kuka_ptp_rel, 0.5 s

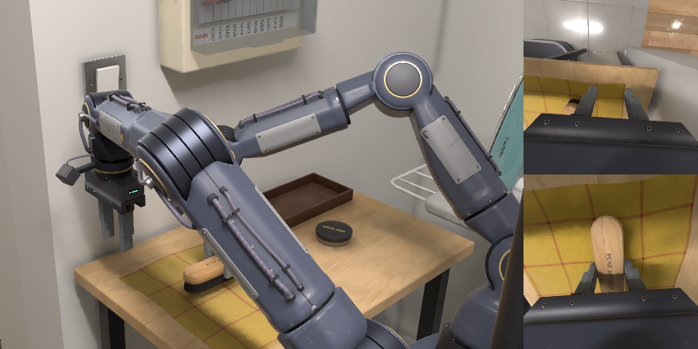R joints -23 52 16 76 -31 68 -38, 493 52 46, 0 0 -100, 100 -2 0, 42. L joints -1 43 12 62 -29 81 -74, 588 203 118, 0 0 -100, 100 0 0, 45. Torso joints 455. Base. Camera -320 760 722, 65 -64 -42, -69 -72 4

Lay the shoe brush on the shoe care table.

R: PTP_REL {A1 0.48, A2 1.06, A3 -0.30, A4 1.44, A5 -0.68, A6 -2.30, A7 -0.25}
R: GRIP(36.0)
